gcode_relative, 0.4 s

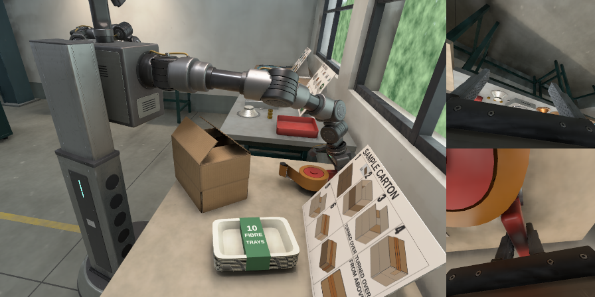R 322 -868 44, 14 -29 -95, 90 44 0, 22. L 506 191 279, 27 -38 -88, 81 58 0, 110. Base. Camera -646 -833 589, 80 40 -45, 45 -89 2

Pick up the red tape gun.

T1 G91 G1 X-0.1 Y-0.8 Z37.5 A0.0 B0.0 C0.0 S0.3
